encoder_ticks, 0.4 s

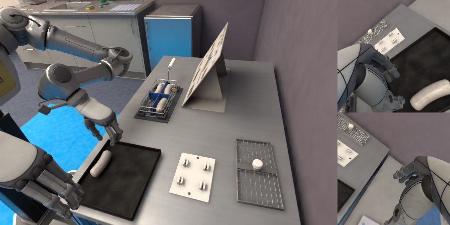R joints 60 64 -35 115 -118 92 -126, 585 -222 258, 0 0 -100, 100 0 0, 104, tips 9 -10 133, 25 112 135, 7 113 135, -11 113 131. L joints 54 34 -70 135 26 -108 94, 508 35 105, 0 0 -100, -100 0 0, 37, tips 14 -24 134, 26 -77 136, 7 -77 135, -11 -43 71. Torso joints 748. Base. Camera 873 -338 583, -27 73 -63, 95 29 -7
2735,2780,1654,3358,706,3095,616,104,9,-10,133,25,112,135,7,113,135,-11,113,131,2660,2437,1254,3581,2343,816,3114,37,14,-24,134,26,-77,136,7,-77,135,-11,-43,71,748,0,0,2048

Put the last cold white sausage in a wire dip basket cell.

2735,2780,1654,3357,706,3095,616,104,9,-10,133,25,112,135,7,113,135,-11,113,131,2655,2370,1201,3530,2297,818,3142,37,14,-24,134,26,-77,136,7,-78,136,-11,-44,71,748,0,0,2048
